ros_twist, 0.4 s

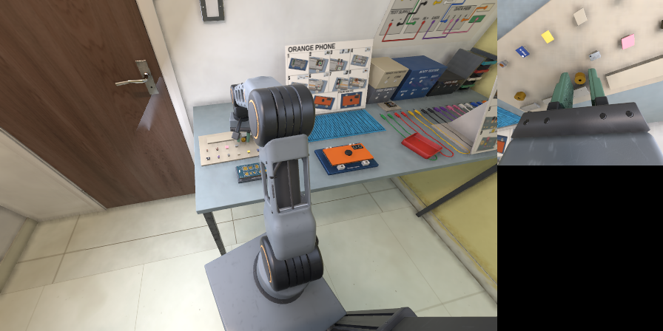R 529 -114 32, 0 0 -100, 49 87 0, 28. Base. Head -27 51. Camera 8 131 545, 56 -29 -77, -46 -89 0

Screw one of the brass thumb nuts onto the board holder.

twist: {linear: {x: -0.001, y: 0.000, z: -0.009}, angular: {x: 0.00, y: 0.00, z: 0.00}}
gripper: {position: 0.012}
cmd_vel: {linear: {x: 0.000, y: 0.000}, angular: {z: 0.000}}
head: {pan: 0.00, tilt: 0.00}
